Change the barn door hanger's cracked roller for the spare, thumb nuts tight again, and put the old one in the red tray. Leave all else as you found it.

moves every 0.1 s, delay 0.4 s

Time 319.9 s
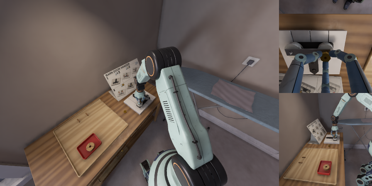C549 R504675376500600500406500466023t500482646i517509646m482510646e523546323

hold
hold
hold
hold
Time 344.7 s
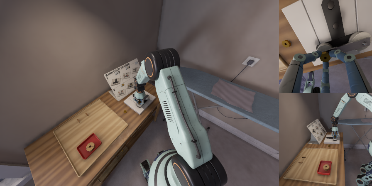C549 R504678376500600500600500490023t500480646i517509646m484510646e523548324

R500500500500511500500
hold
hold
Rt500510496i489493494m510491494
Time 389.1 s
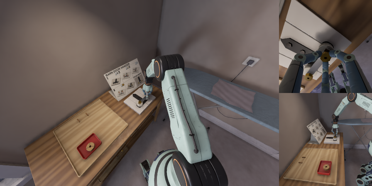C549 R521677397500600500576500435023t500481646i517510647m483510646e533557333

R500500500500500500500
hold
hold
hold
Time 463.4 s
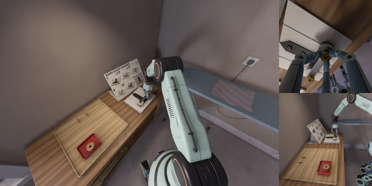C549 R522678401499600500579501439022t500482646i518509646m486512645e533560335

R501499500500503500500i466484476m526476477
R501499501500504500500
R501499501500504500500
R501499501500504500500m526474477
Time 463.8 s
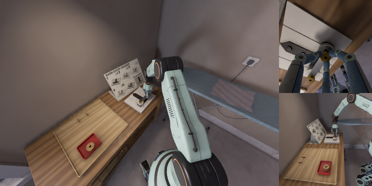C549 R522678401499600500578501437022t500482646i518508646m486512645e534560335

hold
hold
R500500500500500500500
Rt501527483i465486476m525473476
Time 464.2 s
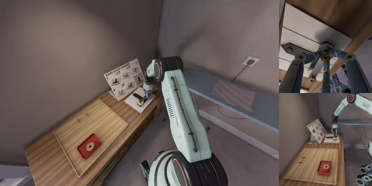C549 R522678401499600500575501434022t500482646i518508646m486512645e534560335

hold
hold
Rt501527484m524472477
Rt500515493i480492490m515486490
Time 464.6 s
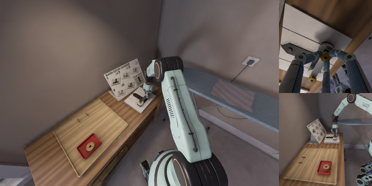C549 R522678401499600500575501434022t500482646i518508646m486512645e534560335

Rt500500501i499500500m501500500
Rt500498500i502501500m498501500
Rt500496500i503502500m496501500
Rt500491499i507505500m491503500
Rt500489499i507506500m489502500
Rt500493500i504505500
Rm496500500
R500499500t500499501i501502501m498500501
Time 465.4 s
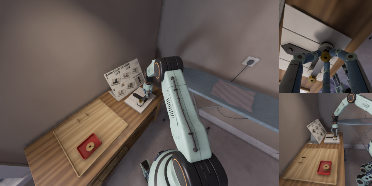C549 R522678401499600500575501433029t500478647i521509646m483514646e533560335

R500496500
R500491500t500497500i503502500m497501500
R500485500
R502479499t500495500i505502500m495503500
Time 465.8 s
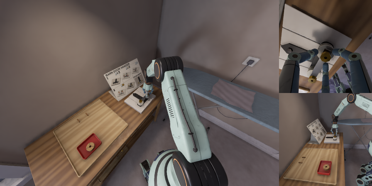C549 R522678401499600500574501433045t500469646i526515646m474516646e533560335

R504474497i504502500
R507470495t500494500i505503500m495503500
R512469490t500496500m496502500
R518469486t500494500i505503500m495503500
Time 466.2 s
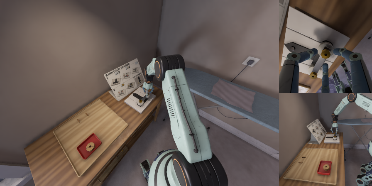C549 R522673401499600500574501433051t500467647i529517646m472516646e534558334

R524470483
R527473481t500494500i505503500m495503500
R529477479
R529481478t500494500i506503500m494503500
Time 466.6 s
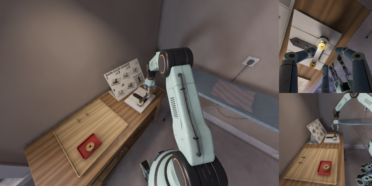C549 R527661398499600501574501433062t500461647i534519647m466519646e536548329

R527483480t500496500
R522485483t500494500i506504500m494504500
R518488486
R512493491
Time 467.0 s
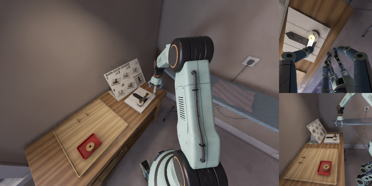C549 R538650389499600501574501433074t500455647i538522647m462522646e541537320

R505497496
Ri501500500
hold
hold
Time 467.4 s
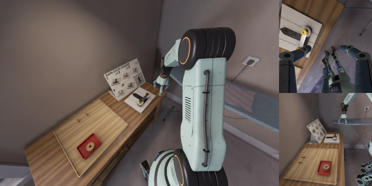C549 R547644382499600501574501433087t500449647i544526647m456526647e546529313

hold
hold
hold
hold
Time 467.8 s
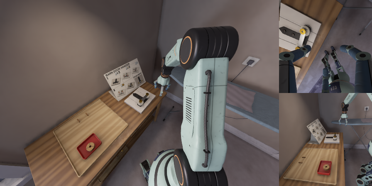C549 R548643382499600500574501433088t500448647i545526647m455526646e546529312

hold
hold
hold
hold
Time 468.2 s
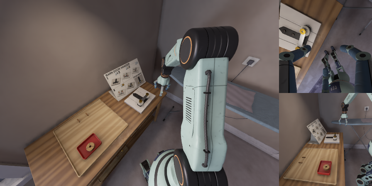C549 R548643382499600500574501433088t500448647i545526647m455526646e546529312

hold
hold
hold
hold
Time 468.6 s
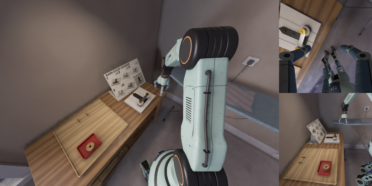C549 R548643382499600500574501433088t500448647i545526647m455526646e546529312

done
